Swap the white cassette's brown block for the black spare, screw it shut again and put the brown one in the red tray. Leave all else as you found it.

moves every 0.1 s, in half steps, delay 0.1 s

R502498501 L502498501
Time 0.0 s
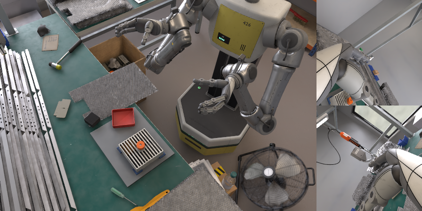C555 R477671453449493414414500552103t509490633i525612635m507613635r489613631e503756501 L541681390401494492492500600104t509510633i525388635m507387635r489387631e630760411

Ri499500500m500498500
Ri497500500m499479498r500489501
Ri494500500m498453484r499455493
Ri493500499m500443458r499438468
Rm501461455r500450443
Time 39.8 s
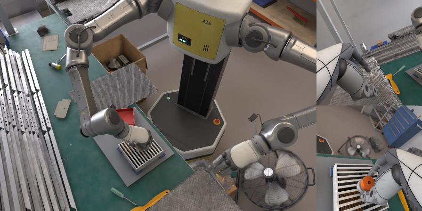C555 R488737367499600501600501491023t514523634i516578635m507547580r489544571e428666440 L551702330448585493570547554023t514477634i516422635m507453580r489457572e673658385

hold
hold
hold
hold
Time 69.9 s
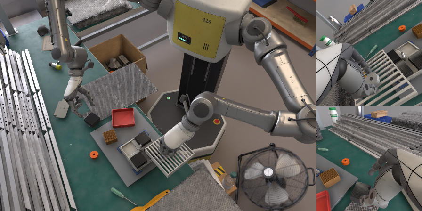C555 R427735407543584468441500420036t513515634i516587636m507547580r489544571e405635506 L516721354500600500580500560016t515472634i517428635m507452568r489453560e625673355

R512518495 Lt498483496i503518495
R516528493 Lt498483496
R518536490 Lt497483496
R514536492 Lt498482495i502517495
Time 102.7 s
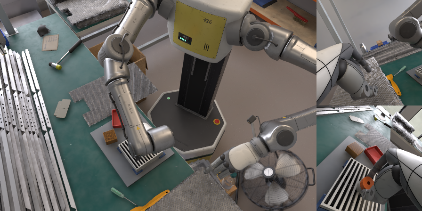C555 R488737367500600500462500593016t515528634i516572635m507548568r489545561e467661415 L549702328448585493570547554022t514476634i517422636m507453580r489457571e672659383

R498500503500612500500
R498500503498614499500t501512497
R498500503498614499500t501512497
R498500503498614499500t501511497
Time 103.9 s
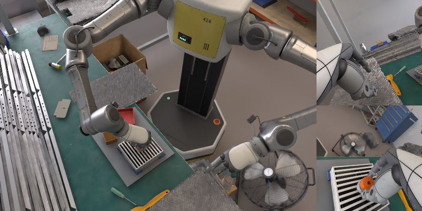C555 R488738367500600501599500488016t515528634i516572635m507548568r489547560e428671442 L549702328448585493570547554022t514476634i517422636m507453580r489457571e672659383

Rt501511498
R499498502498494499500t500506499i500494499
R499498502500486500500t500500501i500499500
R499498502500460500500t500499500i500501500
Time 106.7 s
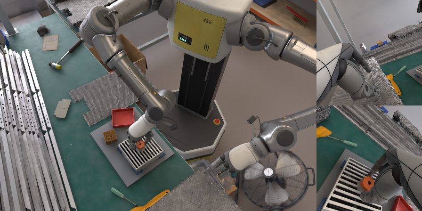C555 R488738367500600500412500452023t514524634i516579636m507547580r489543571e455636423 L549702328448585493570547554022t514476634i517422636m507453580r489457571e671659383

R498498503
hold
R498500503
hold
hold
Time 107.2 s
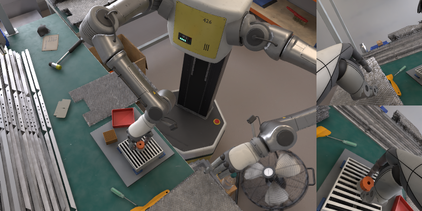C555 R488738367500600500412500452023t514524634i516579636m507547580r489543571e455637423 L549702328448585493570547554022t514476634i517422636m507453580r489457571e671659383

Rt500502500i500498500
Rt501505500i500495500
Ri500495500
Rt501504500i500494500
Rt500499500i500494500
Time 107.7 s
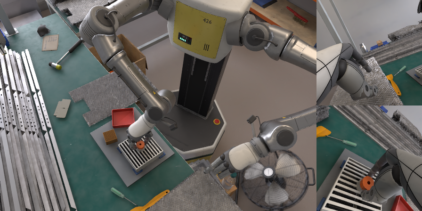C555 R488738367500600500412500452017t515527634i517574636m507547580r489543571e455637423 L549702328448585493570547554022t514476634i517422636m507453580r489457571e672659383

Rt500501500i500498500
Rt500506499i500495499m500500499r500500499
Rt501511497i501491497m500500497r500500497
R501498503500508500500t501513497i501489497m500500496r500500497
R499498502500546500500t501512497r500500497
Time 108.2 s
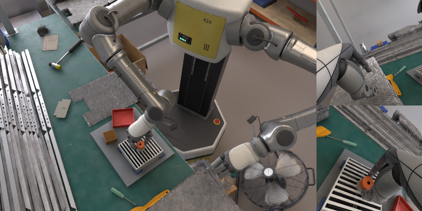C555 R488738367500600500411500454015t515528634i517572635m507547577r489544569e455637423 L549702328448585493570547554022t514476634i517422636m507453580r489457571e671659383

R499498502500588500500t501513497i501488497m500500497r500500497
R499498502499610502500t501513497i501489497m500500497r500500497
R499498502499614502500t501513497m500500497r500500497
R499498502500612500500t501513497m500500497r500501497
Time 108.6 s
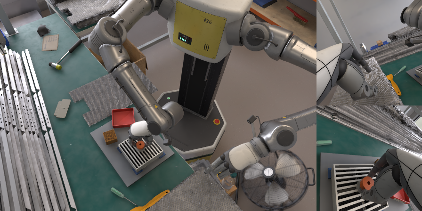C555 R488738367500600499403500524015t515527634i516571635m507547573r489544565e463646417 L549702328448585493570547554022t514476634i517422636m507453580r489457571e671659383

R499498502500614500500t501513497m500500497r500501497
R499498502500614500500t501513497m500500497
R499498502500614500500t501513497m500501497r500501498
R498498503500614500500t501513497
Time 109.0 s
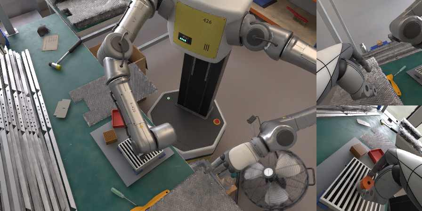C555 R488738367500600500453500588015t515528634i516572635m507547569r489545562e467660415 L549702328448585493570547554022t514476634i517422636m507453580r489457571e671659383

R498498503500614500500t500512497i502488497m500501498r499501499
R498498503500614500500t500512497m500501499r499501499
R498498503498614499500t500512497
R495498504498614499500t500512498e427526534
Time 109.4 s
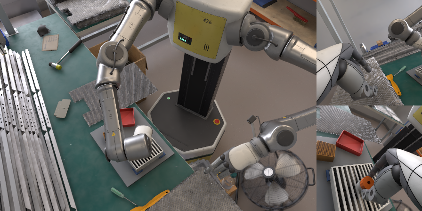C555 R488738367499600500534500594016t515528634i516572635m507549567r488546560e459669419 L549702328448585493570547554022t514476634i517422636m507453580r489457571e672659383

R495498504498614499500t500512498
R496498502499616497500t500512497
R495498504499616497500t500512497
R495498504499616497500t500512497
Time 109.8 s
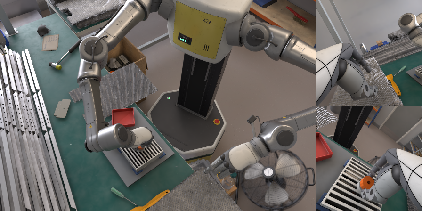C555 R488738367498600501592501539016t515529634i516573635m507549567r488546560e439672431 L549702328448585493570547554022t514476634i517422636m507453580r489457571e672659383

R498498503498608496500t500511498
R498496503498568496500t500511498
R498496503498526496500t500511497
Rt500511497
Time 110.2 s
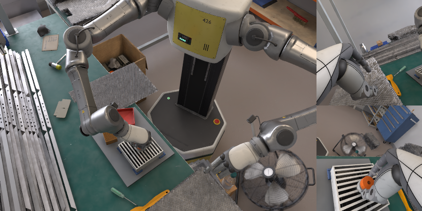C555 R488738367500600501599500488016t515529634i516573636m507549567r488546560e428671441 L549702329448585493570547554022t514476634i517422636m507453580r489457571e672659383

Rt500511497
Rt499508498i501490498
R500496504500490500500t500503499i501497499
R500496504500476500500t500499500i500501500
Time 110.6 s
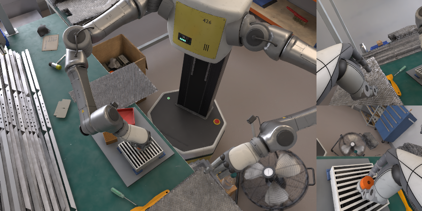C555 R488738367500600500600500491016t515528634i516573636m507549567r488546560e428671441 L549702328448585493570547554022t514476634i517422636m507453580r489457571e672659383

R500498504500442500500
R501498503500408500500t500499500
R502498501499392502500t500499500i501500500
R502498501501390503500t499497500i500502500
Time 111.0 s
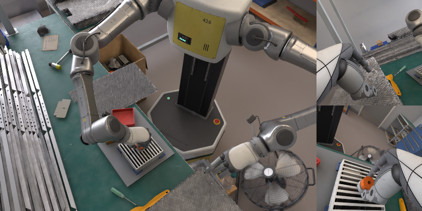C555 R488738367501600500593499538019t515527634i516575636m507549567r488546560e436672434 L549702329448585493570547554022t514476634i517422636m507453580r489457571e672659383

R501498503501388503500t499496500i500504500
R500498504501388503500
R500496504501388503500t500499500i500501500m500499505r500498504
R500496504501388503500m500499506r501497507
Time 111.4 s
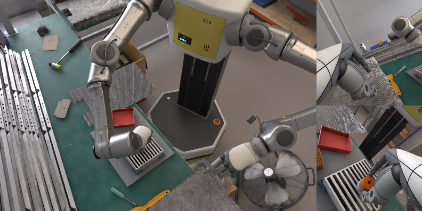C555 R487738367501600499536500593024t514523634i516579636m507549568r488546560e455670421 L549702328448585493570547554022t514476634i517422636m507453580r489457571e672659383

R501498503501388503500m500500506r501497507
R501498503500388504500m500500506r500499506
R498496503500388504500i500499500m500499506r500500504
R498496503501388503500m500500502r500501503
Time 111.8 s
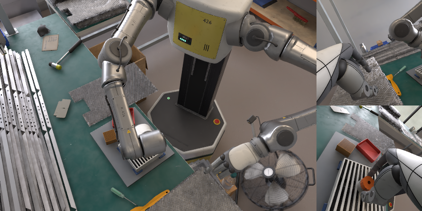C555 R488738367501600500456500590023t514523634i516579636m507548576r489543569e466662416 L549702328448585493570547554022t514476634i517422636m507453580r489457571e672659383

R498498503499390502500m500500502e502438501
R498498503499388502500m500500502
R501496503500388500500
R501496503500390500500
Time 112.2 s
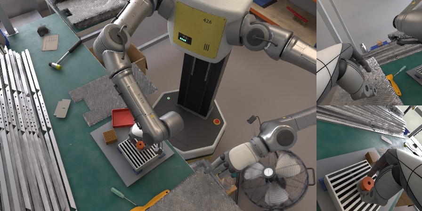C555 R488738367500600500402500519023t514523634i516578636m507547580r489544571e464645417 L549702328448585493570547554022t514476634i517422636m507453580r489457571e672659383

R498496503500392500500
R500496504498398499500
R500498504498436499500
hold
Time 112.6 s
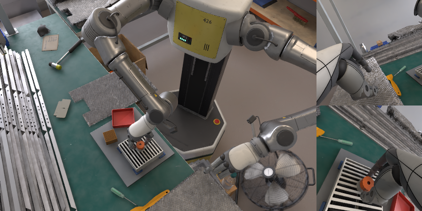C555 R488738367500600500412500453023t514523634i516578636m507547580r489544571e456636423 L549701329448585493570547554022t514476634i517422636m507453580r489457571e672659383

R500498500500498500500
hold
hold
Rt500502500i500497500
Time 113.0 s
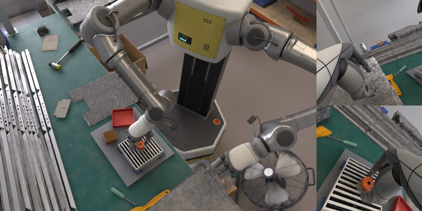C555 R488738367500600500412500452023t514523634i516578636m507547580r489544571e456636423 L549702328448585493570547554022t514476634i517422636m507453580r489457571e672659383

Rt501505500i500493500
hold
Rt501504500i500493499
Rt500502500i500496499
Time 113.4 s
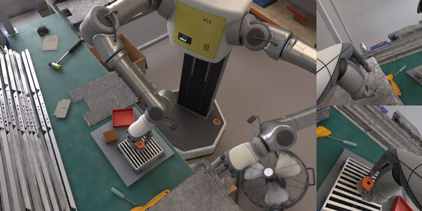C555 R488738367500600500412500452017t515526634i516573636m507547580r489544571e456636423 L549702328448585493570547554022t514476634i517422636m507453580r489457571e671659383

Rt500506499i501492498m500500498r500500498
Rt501511497i502488497m500500496r500500497
Rt501512497i502488497r500500497
R500498504498508499500t501512497i502487497m500500497r500500497
R499498502498546499500t501512498m500500497r500500497
R499498502500588500500t500512498m500500497r500500497
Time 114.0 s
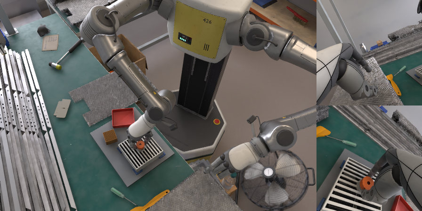C555 R487738367500600500409500457015t515527634i517571636m507547575r489544567e457638422 L549702328448585493570547554022t514476634i517422636m507453580r489457571e672659383

R501500503502608501500t501512497m500500497r500501497
R502500501500612500500t501513497m500500497r500501497
R501498503500614500500t501513497m500500497r500501497
R500500504500614500500t501513497m500500497r500501497
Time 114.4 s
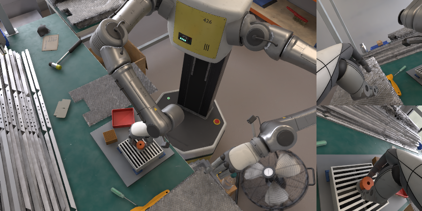C555 R488738367500600500406500534016t515527634i517571636m507547571r489545563e465649416 L549702328448585493570547554022t514476634i517422636m507453580r489457571e671659383

R499500502500614500500t501512497m500501497
R499498502500614500500
R499498502500614500500t501512497r500501499
R498500503500614500500
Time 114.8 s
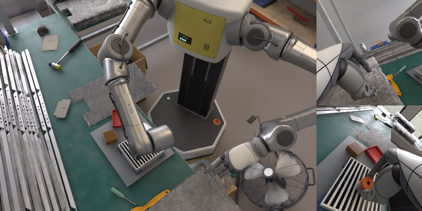C555 R488738367500600500462500593016t515527634i517571636m507548568r489546560e466662416 L549702328448585493570547554022t514476634i517422636m507453580r489457571e671659383

R498500503500614500500
R496500502500612500500
R496498502498614499500
R495498504498616499500
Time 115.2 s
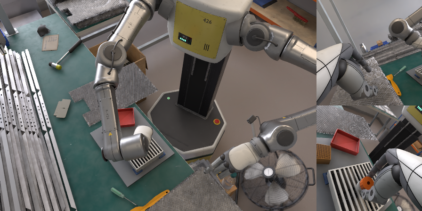C555 R488738367499600501533500594016t515528634i517572636m507548568r489547560e459669419 L549702328448585493570547554022t514476634i517422636m507453580r489457571e672659383

R495500504499614497500e402514563
R495498504499614497500
R495498504498614499500
R497498505497608498500
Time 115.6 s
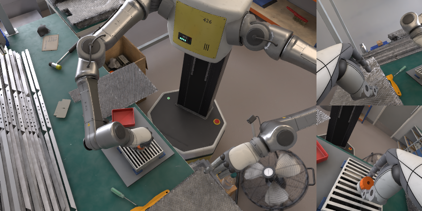C555 R488738367499600501596501529016t515528634i517572636m507548568r489547560e435671435 L549702328448585493570547554022t514476634i517422636m507453580r489457571e672659383

R498498503498570496500
hold
R498498503
hold
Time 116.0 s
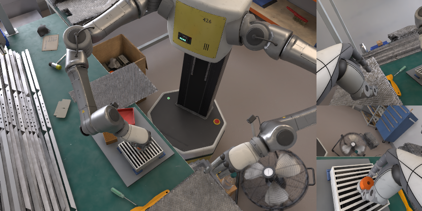C555 R488738367500600501599500489016t515528634i517572636m507548568r489547560e428671441 L549702329448585493570547554022t514476634i517422636m507453580r489457571e672659383

Rt501509498i501490497
R498498503500492500500t500503499i500497499
R498498503499476502500t500499500i500501500
R500498504499440502500
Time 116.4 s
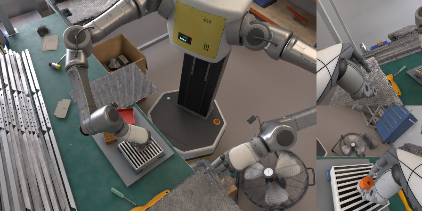C555 R488738367500600501600500491016t515528634i516573636m507548568r489547560e428671441 L549702328448585493570547554022t514476634i517422636m507453580r489457571e672659383

R500500504500408500500t500499500
R501500503500392500500t500498500i501499500
R502498501502390501500t499497500i500502500
R502496501501388503500t499496500i500504500
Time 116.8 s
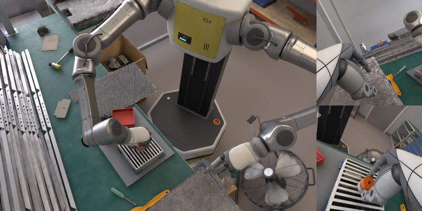C555 R487738367501600500583499556019t515526634i517575636m507548568r489547560e446672426 L549702328448585493570547554022t514476634i517422636m507453580r489457571e672659383

R501496503501388503500t500498500
R500496504501388503500m500499505r500498505
R500496504500390504500i500500499m500499506r500497507
R501498503500388504500m500500506r500498508
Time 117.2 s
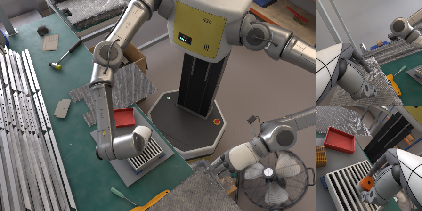C555 R488738367501600500516500599023t514523634i517579636m507547571r489545563e462666417 L549702328448585493570547554022t514476634i517422636m507453580r489457571e672659383

R501498503501388503500m499500507r500499506
R500498504499390502500r500500504
R500496504499390502500m500500504
R498496503499388502500r500500501
